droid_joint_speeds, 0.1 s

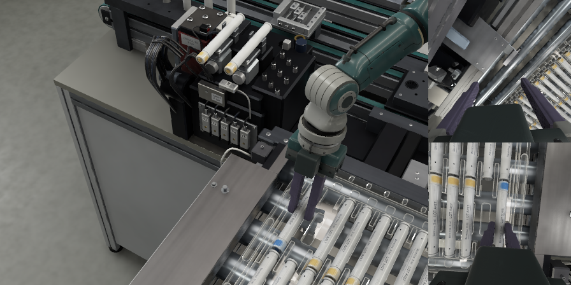R joints -2 43 -25 93 45 -61 -26, 275 -253 -9, 17 17 -97, 70 -71 0, 18. L joints 47 61 -55 108 70 -92 41, 313 273 167, 0 0 -100, 0 -100 0, 80. Torso joints 801. Camera 515 259 793, -13 -65 -75, -97 23 -3

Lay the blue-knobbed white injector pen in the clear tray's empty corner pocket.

[0.02, -0.02, -0.01, -0.06, 0.00, 0.03, -0.03, 0.81, 0.00, 0.00, 0.00, 0.00, 0.00, 0.00, 0.00, 0.00, 0.000]
